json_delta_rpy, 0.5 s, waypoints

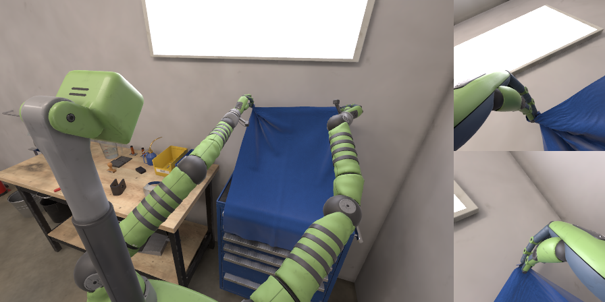R 967 -467 1444, 96 21 -21, 26 -93 25, 0, tips 13 31 147, 23 44 144, 5 43 143. L 966 -6 1428, 95 -19 -25, -25 5 -97, 0, tips 10 -32 146, 21 -40 142, 8 -47 146. Camera -174 -262 1761, 83 29 -48, 33 -94 -1

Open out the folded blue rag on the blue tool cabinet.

{"right": {"position": {"x": -4.6, "y": -1.1, "z": 68.7}, "rotation": {"roll": 0.9, "pitch": -3.4, "yaw": -0.4}, "thumb": {"thumb_x": 4.6, "thumb_y": 29.9, "thumb_z": -4.3}, "index": {"index_x": -5.3, "index_y": -16.9, "index_z": -9.1}, "middle": {"middle_x": 0.3, "middle_y": -9.7, "middle_z": -5.3}}, "left": {"position": {"x": -4.6, "y": 0.2, "z": 69.7}, "rotation": {"roll": -1.0, "pitch": -4.3, "yaw": -0.4}, "thumb": {"thumb_x": 7.0, "thumb_y": -30.7, "thumb_z": -4.0}, "index": {"index_x": -2.8, "index_y": 14.1, "index_z": -8.2}, "middle": {"middle_x": -2.8, "middle_y": 15.2, "middle_z": -8.0}}}
